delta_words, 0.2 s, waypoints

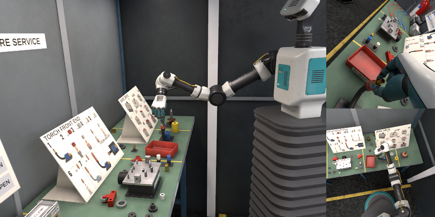R -20 449 1358, 0 100 0, -21 0 -98, 4, tips 15 33 125, 15 60 126, 7 43 74, -10 40 66, -22 39 60. Base. Camera 600, -1 27 96, 100 4 0

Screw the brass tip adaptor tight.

R away 1 cw 1 close 3t500504499i501495499m500500500r500501499l500499499 B500500500
